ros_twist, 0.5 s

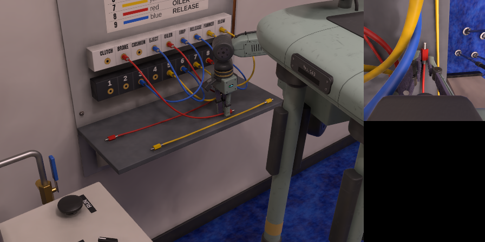R 638 28 820, 2 -9 -100, -99 -16 -1, 14. Base. Camera -605 657 1637, 80 -30 -53, -35 -94 -1

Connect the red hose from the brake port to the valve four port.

twist: {linear: {x: -0.010, y: 0.007, z: 0.036}, angular: {x: 0.01, y: 0.02, z: 0.33}}
gripper: {position: 0.000}
cmd_vel: {linear: {x: 0.000, y: 0.000}, angular: {z: 0.000}}
